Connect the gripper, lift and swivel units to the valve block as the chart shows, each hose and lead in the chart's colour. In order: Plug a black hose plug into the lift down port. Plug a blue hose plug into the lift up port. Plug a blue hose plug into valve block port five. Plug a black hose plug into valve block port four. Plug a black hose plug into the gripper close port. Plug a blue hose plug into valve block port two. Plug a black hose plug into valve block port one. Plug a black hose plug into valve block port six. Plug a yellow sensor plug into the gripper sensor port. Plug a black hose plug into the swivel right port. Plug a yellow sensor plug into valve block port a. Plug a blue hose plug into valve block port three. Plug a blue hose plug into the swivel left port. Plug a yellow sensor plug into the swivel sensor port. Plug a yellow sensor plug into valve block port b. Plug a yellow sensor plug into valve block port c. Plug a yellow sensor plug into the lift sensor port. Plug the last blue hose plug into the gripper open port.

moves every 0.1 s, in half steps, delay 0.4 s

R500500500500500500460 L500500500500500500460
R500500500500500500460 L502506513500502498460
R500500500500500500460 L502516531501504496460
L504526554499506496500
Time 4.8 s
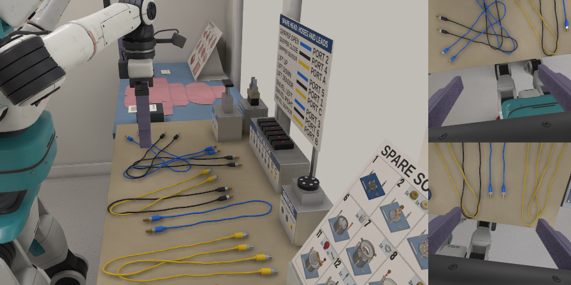C526 R461598466500600500517500401128e433542397 L436575544500600500517500401128e390521602

L506534573499508494460
R500500500500500500460 L508540585502510492460e464544560
R500500500500500500460 L507544589502512490460e458548559
R500500500500500500460 L507544589502512490461e458554559
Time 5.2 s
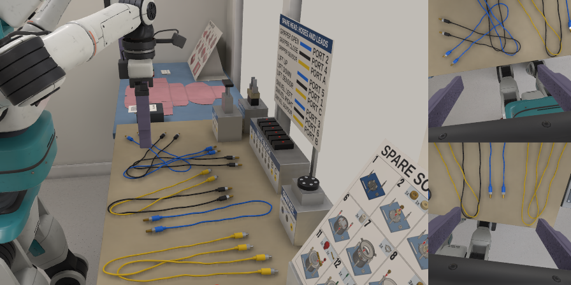C526 R461598466500600500517500401120e433543397 L436577549502600500515500401116e389523605

R500500500500500500460 L507544591502510492500e459560553
R500500500500500500460 L508544591502510492500e456562548
R500500500500500500479 L507544589502512490500e453562542
L507540587502512490500
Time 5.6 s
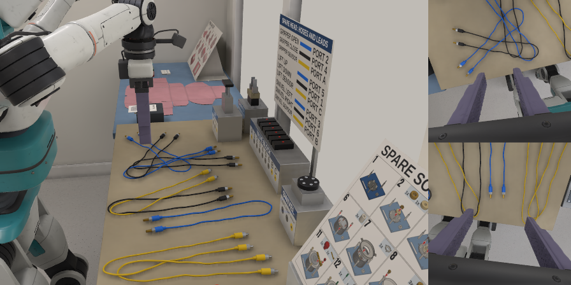C526 R461598466500600500517500401080e433543397 L438586567508600499507499400036e381533618

L506540583502510492500
L505532566501508494500
L505522548503506495500
L503512527
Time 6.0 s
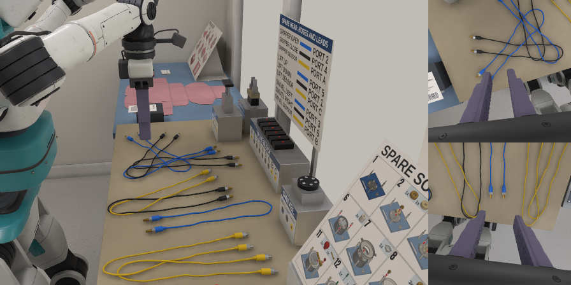C526 R461598466500600501517501401048e433543397 L440596587515599498498499400027e371546629

hold
hold
L500500500
hold
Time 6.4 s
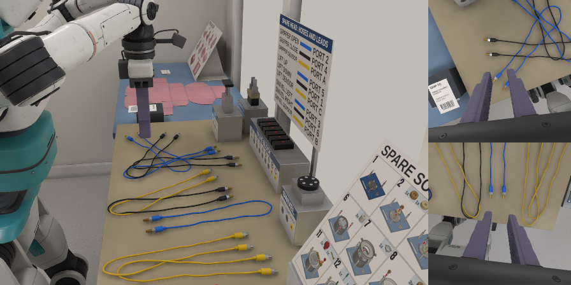C526 R461598466500600501517501401027e433543397 L441602601520598498492500400027e363558634

R497502505502502502500
R491504513507504505500
R486508522513506509500
R480510531516508511500e499506494
R474512538519512516500e497506493
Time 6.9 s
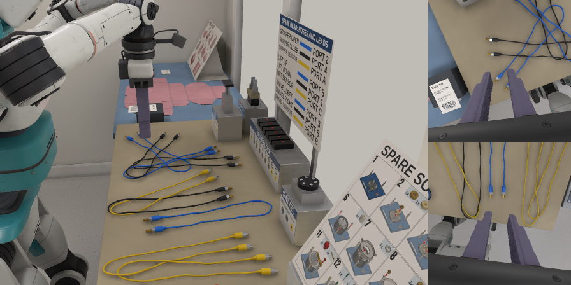C526 R461598466500600501517501401027e433543397 L441602601520598499492500400027e363558634

R468510547524516521500e498512489
R463506556529518526500e500518488
R461500562533522529500e499520485
R462490568536528534500e497522483
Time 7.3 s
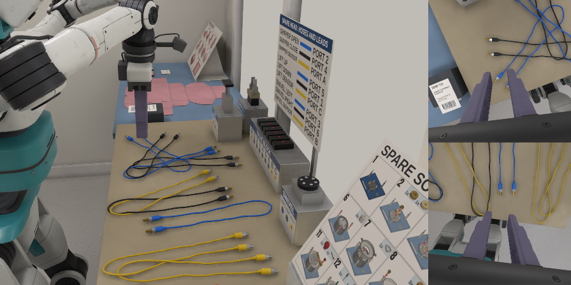C526 R458600470494599509512509401027e433544396 L441602601520598499492500400027e363558634

R465480575537534540500e498524481
R473468576538540544500e498528481
R485456577541546551500e494530478
R500444573542550557500e492530478
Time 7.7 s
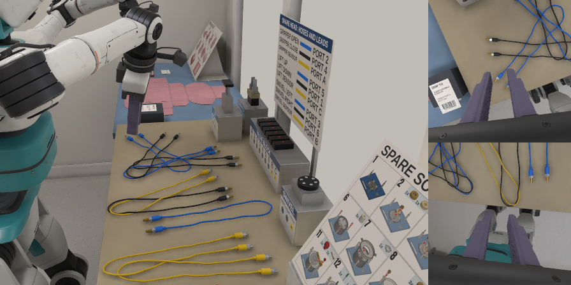C526 R450601482479593531495530405027e433547394 L441602601520598499492500400027e363558634

R521436567541556563500e492532478
R546432558539562569500e489532475
R571436543536566574500e487532475
R597446523535568580500e487538475
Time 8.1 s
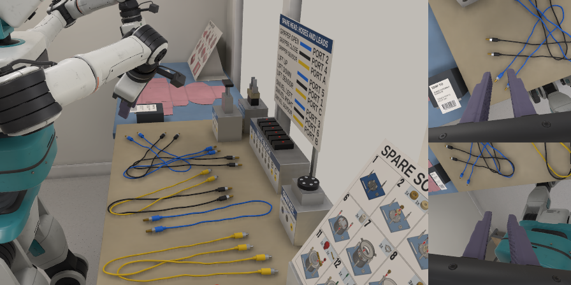C526 R444595499466570563456547424027e432552390 L441602601520598499492500400027e363558634

R620462503534572586500e484534477
R636480482531574592500e480528476
R637492468530572598500
R626496462529568602500
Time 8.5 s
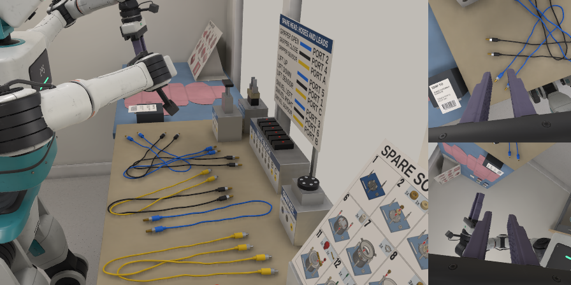C526 R453581511476531592410527467027e430559386 L441602601520598499492500400027e363558634

R603488463533562602500
R575476472536554597500
R547468479537546591500
R527466485536542585500e497472504
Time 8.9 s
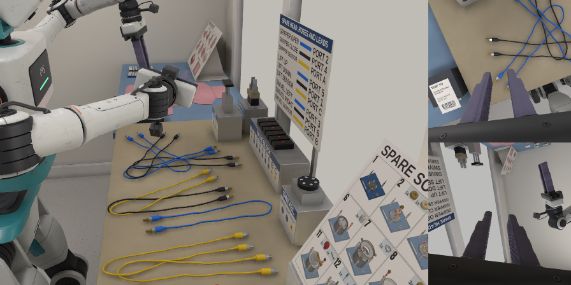C526 R481575509517506598409462518027e427565381 L441602601520598499492500400027e363558634

R513472486537540581500e498468508
R501484484537540579500e496468507
R492496480536540576500e496470507
R482504478535542572500e495470505
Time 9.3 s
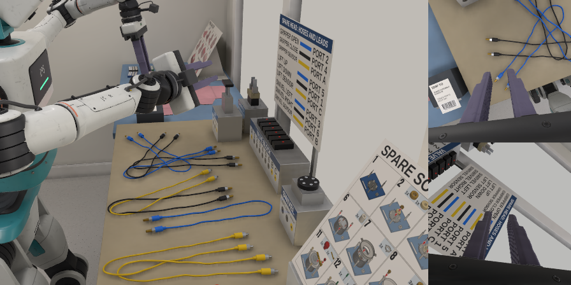C526 R498571502551508586471408526027e425563380 L441602601520598499492500400027e363558634

R474512475534544568500e495470507
R467520469530544565500e493472507
R460524466526546562500e491468506
R453528460523548558500e490468508
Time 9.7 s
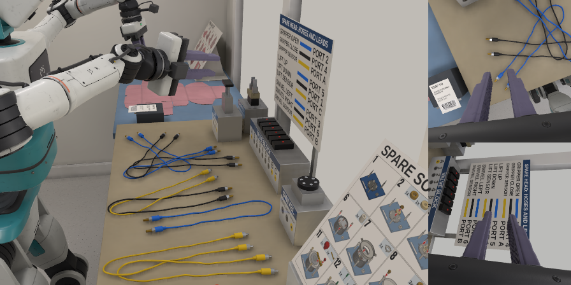C526 R498567498567524570540409493027e424554382 L441602601520598499492500400027e363558634

R448532455520550553500e490470508
R447534447519552549500e489474506
R448534435515556546500
R452536421510556545500
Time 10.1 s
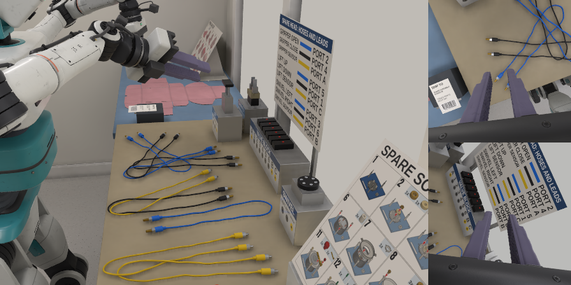C526 R492571492572542555567437461027e423550383 L441602601520598499492500400027e363558634

R463538407502552543500e493504493
R480540394496544542500e497528483
R495546389492530541500e497546475
R502548396492516539500e493554472
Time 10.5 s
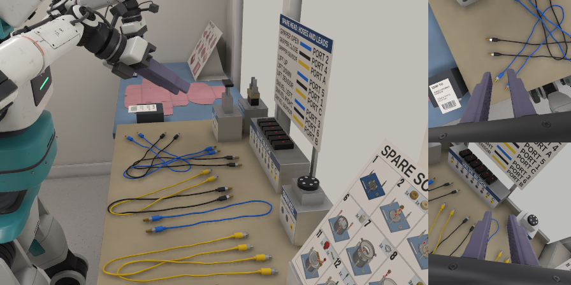C526 R479579478569565531559474424027e419544383 L441602601520598499492500400027e363558634

R502546407495508536500e492550478
R498542418496506532500e490544480
R492538429497504528500e491534486
R490534439497502526500e489528486
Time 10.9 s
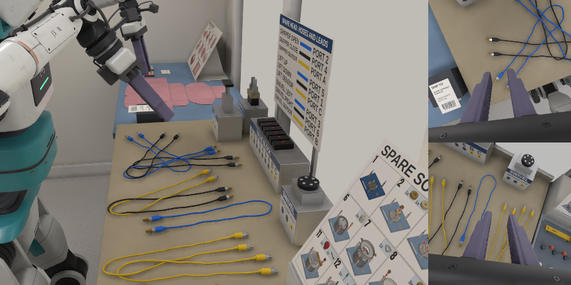C526 R475588456552584512541487410027e418553378 L441602601520598499492500400027e363558634

R488528449498500522500e488522487
R488522459499500516500e490520490
R490516467500500512500
R492512476500500510500
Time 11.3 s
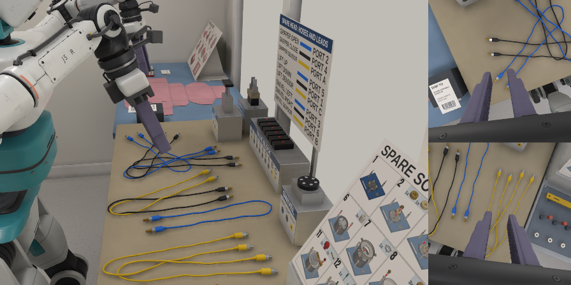C526 R474596440534594508540494409027e415560374 L441602601520598499492500400027e363558634

R494508487
hold
hold
hold
